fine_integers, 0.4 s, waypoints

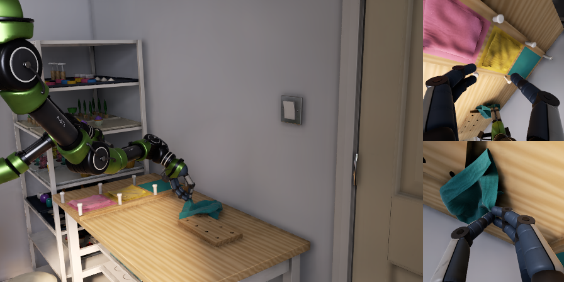R 698 -30 843, 31 -15 -94, -42 87 -27, 0, tips 0 -6 147, 12 5 147, -12 5 148. L 491 234 951, 38 8 -92, 84 39 38, 60, tips 0 39 145, 12 -38 147, -12 -37 147. Base. Camera -136 -1302 1383, 59 78 -21, 80 -61 -3
69834,-3005,84290,-6768,27715,-3174,0,0,-597,14651,1152,499,14705,-1151,518,14834,49150,23416,95135,15497,23736,4011,5964,0,3909,14545,1152,-3783,14671,-1151,-3748,14660,0,0,0

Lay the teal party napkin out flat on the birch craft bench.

69641,-3086,85462,-6771,27720,-3186,0,0,1051,13791,1151,-654,14142,-1151,-965,14140,49150,23402,95136,15499,23735,4016,5999,0,3859,14589,1152,-3859,14672,-1152,-3760,14662,-1,4,2
